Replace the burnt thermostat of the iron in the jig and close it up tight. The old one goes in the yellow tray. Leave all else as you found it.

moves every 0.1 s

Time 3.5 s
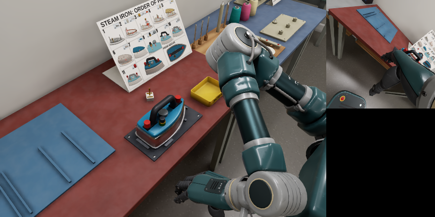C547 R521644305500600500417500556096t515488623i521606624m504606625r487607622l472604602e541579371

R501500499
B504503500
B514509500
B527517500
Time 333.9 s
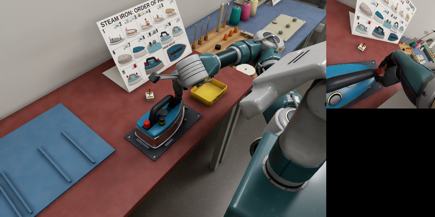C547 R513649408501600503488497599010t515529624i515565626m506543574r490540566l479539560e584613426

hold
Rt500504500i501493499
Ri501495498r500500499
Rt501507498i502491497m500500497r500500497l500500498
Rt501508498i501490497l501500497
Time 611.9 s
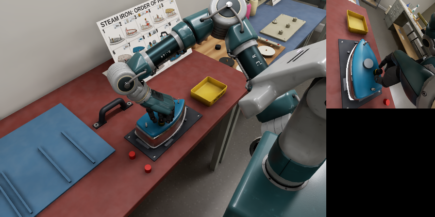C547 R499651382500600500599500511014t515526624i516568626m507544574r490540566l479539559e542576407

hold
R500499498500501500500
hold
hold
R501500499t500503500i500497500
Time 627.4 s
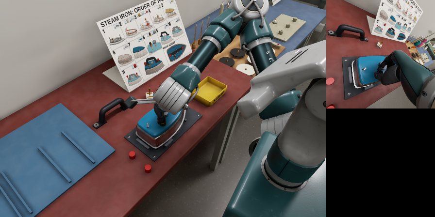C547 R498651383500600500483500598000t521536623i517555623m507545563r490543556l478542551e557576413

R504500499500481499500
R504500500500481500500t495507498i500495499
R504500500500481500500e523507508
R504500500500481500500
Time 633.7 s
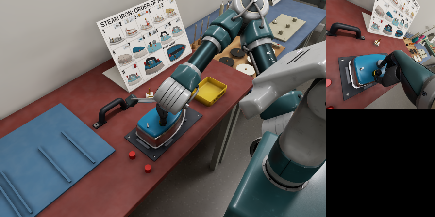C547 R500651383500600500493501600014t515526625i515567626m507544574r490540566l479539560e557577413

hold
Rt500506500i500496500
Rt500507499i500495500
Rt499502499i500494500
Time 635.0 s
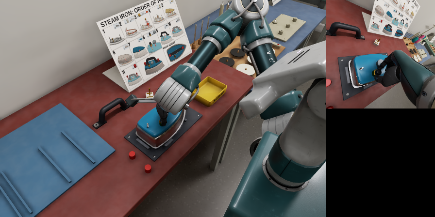C547 R500651383500600500493500600007t515528625i516557626m507544570r490540562l479539556e557577413

Rm500500497r500500497l500500498
Rm500500497r500500497l500500498
R500499499500498500500m500500497r500500497l500500498
R500499498500492500500
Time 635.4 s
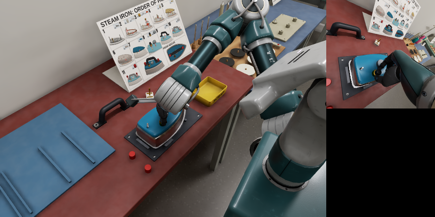C547 R500651383501600500490501600007t515528625i516557626m507544567r490540559l479540554e557577413

R500499498500485500500m500500497r500501498l500501498
R499499499500483501500
R499500499500483501500
R499500499500483500500t499511497m500501498r499501499l500501499
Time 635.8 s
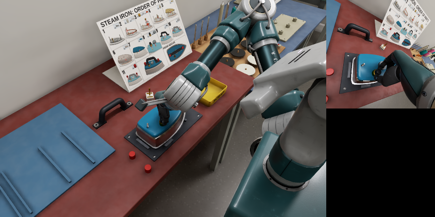C547 R500651383500600500466500594007t518529625i516557626m507544564r490541557l479541552e563579416

R500500499500482500500e520505506
R500500498500482500500
R501500498500483500500t496511497r500502499
R501500499500483500500
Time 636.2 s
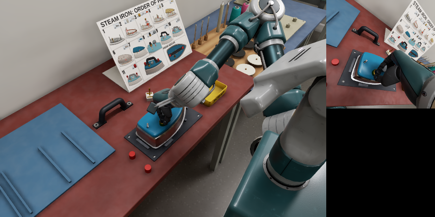C547 R500651383501600500443501582007t517529624i516558626m507545563r490542556l478541551e571582418

R500500498500482501500
R500500498500482501500
R500500498500483500500
R499500497500483500500
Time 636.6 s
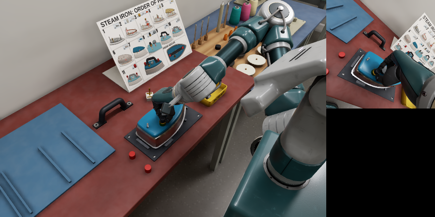C547 R500651384501600500424500565005t514531624i516557626m507545563r490543556l478541551e580587421

R499499497500482500500t502507498i502489496
R500499497499482500500
R500499496499485500500
R500499496500491501500
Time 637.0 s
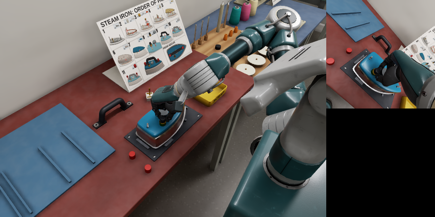C547 R500651384501600500411500545004t515532624i516557626m507545563r490543556l478541551e588592422

hold
hold
R500499498500500500500
hold
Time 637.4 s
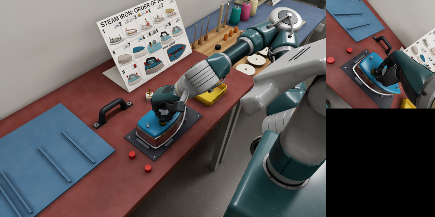C547 R500651384500600501410499544004t515532624i516557625m507545563r490543556l478541551e589593422

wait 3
R500500498500500500500
hold
R500499498
hold
Rt500504499i501494498
Rt500501500i500499500
Rt500499500i500501500
Rt500498500i500502500
Rt500498500i500502500
Rt501497500i500502500
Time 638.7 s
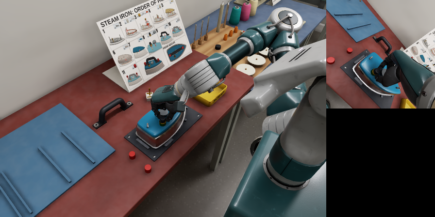C547 R500651384500600501410499543007t515530624i516559626m507545563r490543556l478541551e589593422

Rt500495500i499508499m500499503r500499502l500499502
Rt500497500m500500504r500497504l501497503
Rt500499500i499505500m500499508r500498506l500498505
Rr500499503
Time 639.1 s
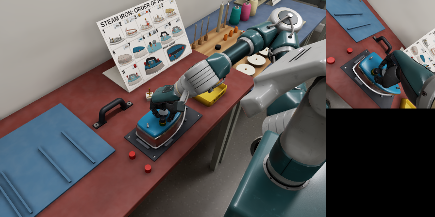C547 R500651384500600501410499544014t515526624i515566625m507544568r490540560l479539555e590593422

Rm499501504r500500502l501499503
Rm499500502r500500502l501500502
R500500498500503500500m500500502
R500500496499510500500m500500502r500500502l500500501
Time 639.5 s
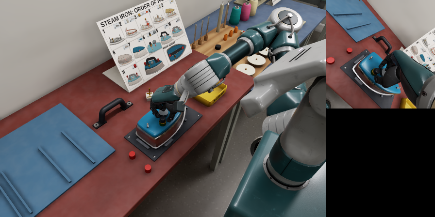C547 R500651384500600501411499545014t515526624i515567625m506544572r490540563l479539558e589593422

R499500494499515500500m500500502r500500502l500500501
R499500495500517499500r500500502l500500501
R500500497500518499500
R500499498500518500500r500500501
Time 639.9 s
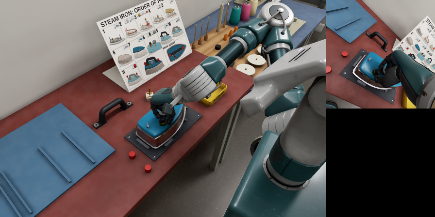C547 R500651383501600499424501566014t515526624i515567625m506544574r490540565l479539559e580588421

R500499498500517500500l500500501e481487495
R500499498500517500500
R500499498501517500500
R500500498500517500500
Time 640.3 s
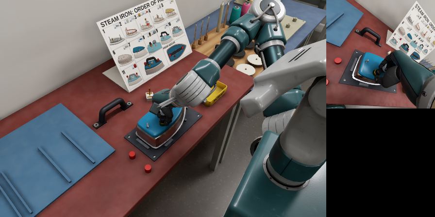C547 R500651382500600499444500583014t515526624i515567625m506544574r490540566l479539560e571583419

R499500498500517500500
R499500498500517499500
R499500498500517499500
R500500498500517500500
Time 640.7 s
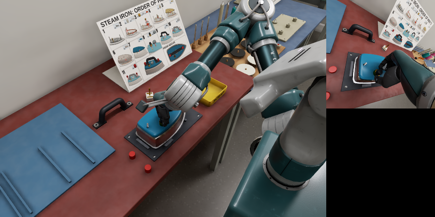C547 R499651382500600499467501594014t515526624i515567625m506544574r490540566l479539560e562580416

R501499498500517500500
R501499497500517500500e484493492
R500500497500515500500
R500500498500508499500
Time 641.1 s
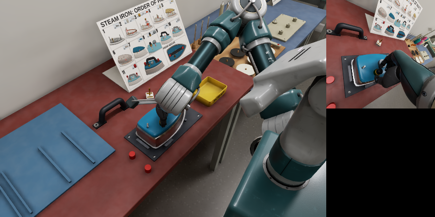C547 R499651382499600499491501600014t515526624i515567625m506544574r490540566l479539560e556577414

hold
hold
hold
Rt500503501i500496500
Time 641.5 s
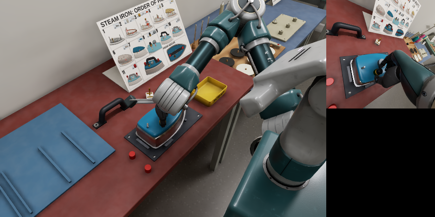C547 R500651382500600499493501600014t515526624i515567625m506544574r490540566l479539560e555578413

Ri500495500
Rt500504500i500495500
Rt500505500i500499500
Rt500505500
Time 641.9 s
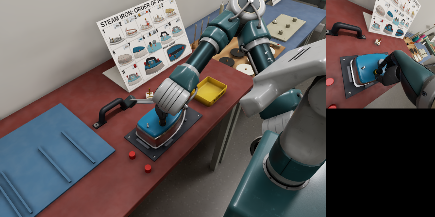C547 R500651382500600499493501600007t515531625i515564626m506544574r490540566l479539560e555577413

Rt500505500
Rt500502499i500495499
Rt500506498i501490498m500500498r500500498l500501498
Rt501509497i502487496m500500497r500500497l501500497
Rm500500497r500500497l501501497
Rt501510497m500500497r500500497l501501497
Ri502489497m500500497r500500497
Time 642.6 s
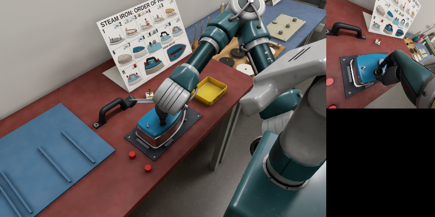C547 R500651382500600499493501600005t515533624i515562625m506544571r490540562l479540556e555577413

R500499498m500500497r500500497l500500498
Rm500500497r500500497l500500498
R500499498501497501500
R500500499501491501500m500500497r500501497l500501498
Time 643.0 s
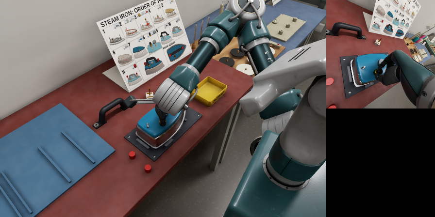C547 R499651382500600499491501600005t515533624i516562626m506544567r490540559l479540554e555577413

R500500499500485500500
R499499499500483500500t500507498i501492497m500500497l500501498
R499499498500483500500t499504499i500494499m500500499r500502500l500501500
R499500498500483500500m500500501r500501501l500500501
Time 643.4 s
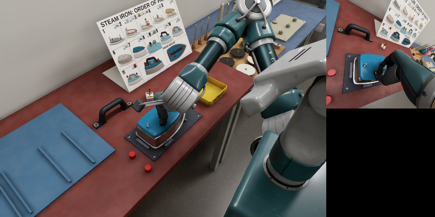C547 R499651382500600499469501595005t516533624i515562626m507544564r490542557l479541552e561580416

R500500499500482500500m500500503r500500502l500499502
R501500499500482500500
R501500499500483500500t499506498i501495498r500500502
R500500499500483500500t498507498i501494498r499500501e522508505
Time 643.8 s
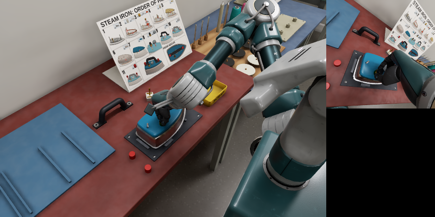C547 R499651382501600500445501583005t517532624i515561626m507544567r490542559l478540554e569583419

R500500499500483500500t497508498i501493498r499500500
R501500499500483500500t497509498i501492498m500500499r500501498l500501499
R501500499500483500500t497510497i501492497m500500498
R501500500500483500500i502490497m500500497r500501498l500501498
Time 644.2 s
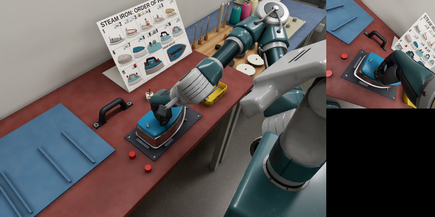C547 R499651381501600500425501566004t518534624i516560625m507544566r490542558l478541553e578587421

R500499500500483501500t496509497r500501498
R500499500500483501500t495509497m500501498
R501500500500485500500i501492497
R501500500500492500500
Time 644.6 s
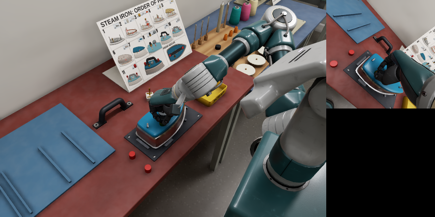C547 R499651381500600500411500546003t519534624i516558625m507545563r490543556l478542551e585592422

hold
hold
R500500499500500500500t493509497
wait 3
Rt494508497
Rt497504499i500497499
Rt500499500i500501500
hold
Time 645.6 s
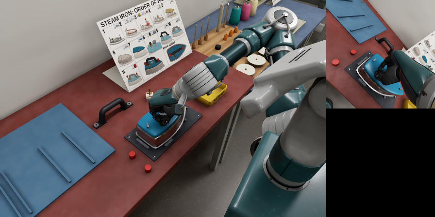C547 R499651381500600500410500543003t519534624i516558625m507545563r490543556l478542551e586593422

Rt499498500i500502500
Rt499498500i500502500
Rt498497500i499503500
Rt497495500i499505500m500500503r500499502l500500502
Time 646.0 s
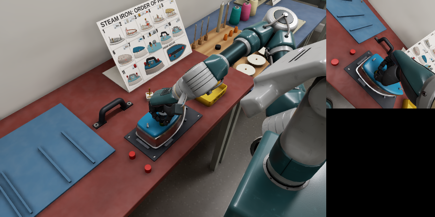C547 R499651381500600500410500544008t519531624i516561625m507545563r490543556l478542551e586593422

Rt496495500m500499506r500497504l501498505
Ri500504501m500497506r500499503l500499503
Rt499499500m500499506r500497504l501498505
Rm499501504r500498504
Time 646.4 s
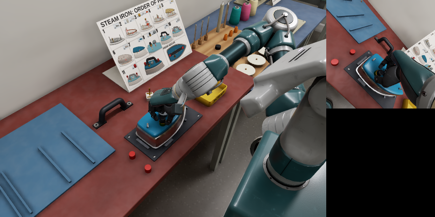C547 R499651381500600500410500544014t515526624i515567626m507543570r490541561l478540556e586593422

Rm499501504
R501499499500505500500r500500502l500500502
R502499501500512500500
R501499501500516500500r500501501
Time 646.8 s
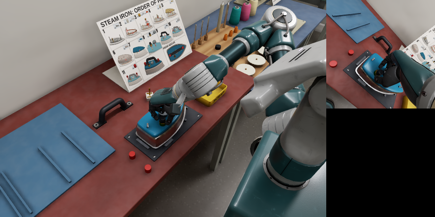C547 R499651382500600499414500551014t515526624i516567626m506544574r490539564l479539559e584592422

R500500500500517500500r500501501
R500500499500518499500m500500501r500501501
R501499499500518499500
R501499499501517500500r500500501e482488495
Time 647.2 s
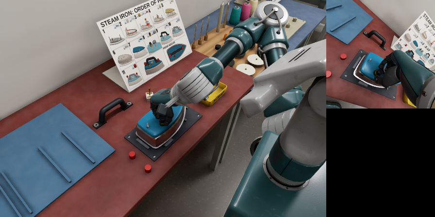C547 R499651382501600499431501572014t515526624i516567626m506544574r490540566l479539560e576588421

R500499500501517500500
R500499500500517500500
R501500499500517500500
R501500499500517500500
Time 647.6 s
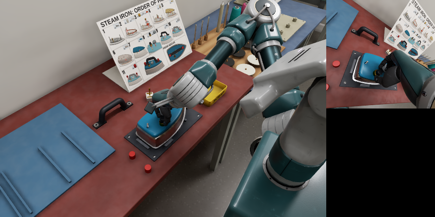C547 R499651382500600499451501587014t515526624i516567626m506544574r490540566l479539560e568583419

R500500499501517500500
R501500499501517499500
R501500499500517499500
R500499499500518500500e486493494
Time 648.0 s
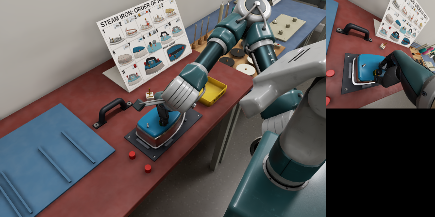C547 R500651383500600499475501597014t515526624i516567626m506544574r490540566l479539560e560581416

R501499499500518500500
R501499499500512500500
R500499499500505500500
hold
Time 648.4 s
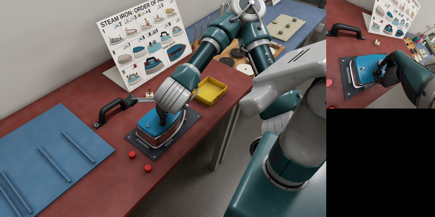C547 R500651383500600499493501600014t515526624i516567626m506544574r490540566l479539560e556579414

hold
Ri500499500
Rt500505500i500494500
hold
Rt500505500i500494500
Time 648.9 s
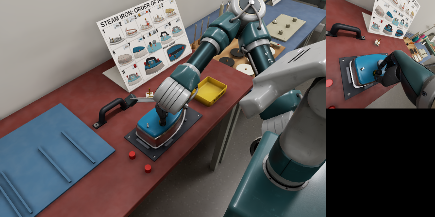C547 R500651383500600499493501600009t515529625i516562626m506544574r490540566l479539560e556579414

Rt500499500i501494500
Ri501494500
Rt500503499i500497499
Rt500510498i500494498m500500498r500500499l500500499
Rt501514497i501491496m500500497r500500497l501500497
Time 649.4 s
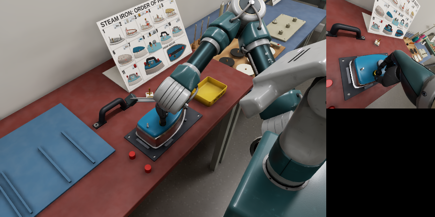C547 R500651383500600499493501600008t515529625i516558626m506544574r490540566l479539559e556579414

Rm500500497
R501500499m500500497r500500497l501501497
Rt501511497i502490497m500500497r500500497
Rm500500497r500500497l500500498
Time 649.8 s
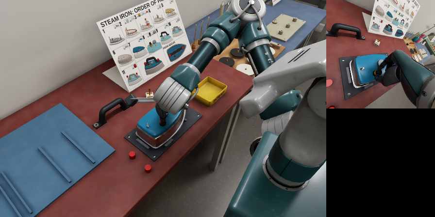C547 R500651383500600499493501600006t515530625i516558626m506544570r490540561l479540556e556579414

R500500499500496500500m500500497r500500497l500500498
R500500499500489500500
R500500499500484500500m500500497r500501497l500501498
R500500499501482500500
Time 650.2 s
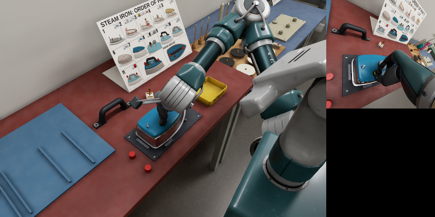C547 R500651383500600499476501597007t517530625i516558626m506544566r491541558l479540553e560581416

R500500499501482500500t499511497m500500497l500501498
R500500499500483500500t497511497m500500497r499501499
R500500499500483500500
R500500499500482500500e522506506
